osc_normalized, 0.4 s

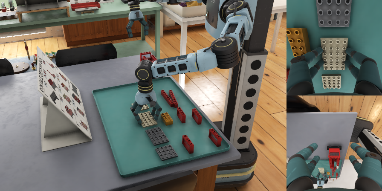R 470 -241 918, -8 34 -94, -97 -22 0, 80, tips 19 -48 131, 19 48 131, -19 48 131, -19 -48 131. L 491 407 781, 0 0 -100, 97 24 0, 55, tips 18 35 131, 19 -36 131, -19 -36 131, -19 36 131. Base. Camera 574 1417 1510, -6 -85 -52, -100 9 -3

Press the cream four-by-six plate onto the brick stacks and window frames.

[0.002, 0.002, 0.000, 0.000, 0.000, 0.000, -0.43, 0.000, 0.000, 0.000, 0.000, 0.000, 0.000, 0.000, 0.000, 0.000, 0.000, 0.000, 0.000, -0.002, 0.001, 0.010, 0.000, 0.000, 0.000, 0.33, 0.000, 0.000, 0.000, 0.000, 0.000, 0.000, 0.000, 0.000, 0.000, 0.000, 0.000, 0.000, 0.000, 0.000, 0.000]
